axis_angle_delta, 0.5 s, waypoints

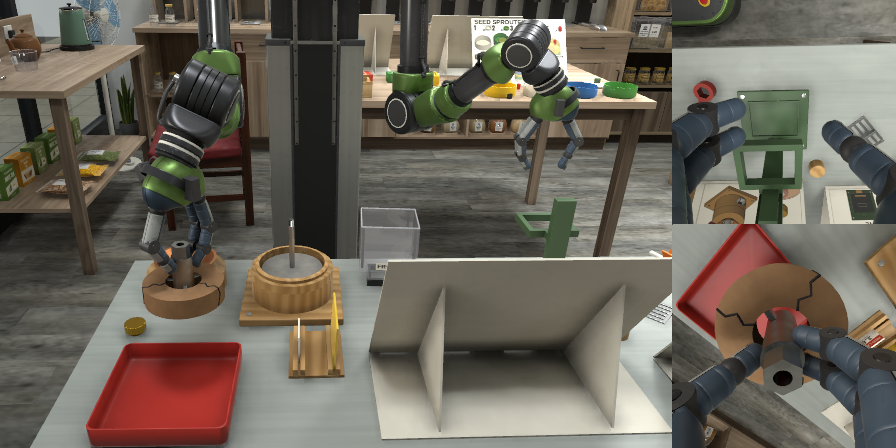R 685 -209 956, 0 0 -100, -77 64 0, 19, tips 0 -22 144, 12 14 146, -12 15 146. L 345 453 983, 0 0 -100, 13 99 0, 55, tips 0 37 145, 12 -35 146, -12 -36 146. Base. Camera 1419 -36 1356, -90 6 -43, 6 100 1

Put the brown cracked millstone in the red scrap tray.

right position: 4.6 -3.0 -5.4; rotation: 0.10 -0.22 -0.97 2.1; gripper: 0.4; thumb: 0.0 2.6 -1.1; index: 0.0 -2.3 -1.2; middle: 0.0 -2.6 -1.4
left position: 0.0 0.0 0.0; gripper: 5.5; thumb: 0.0 0.0 0.0; index: 0.0 0.0 0.0; middle: 0.0 0.0 0.0
base: 0.0 0.0 0.0
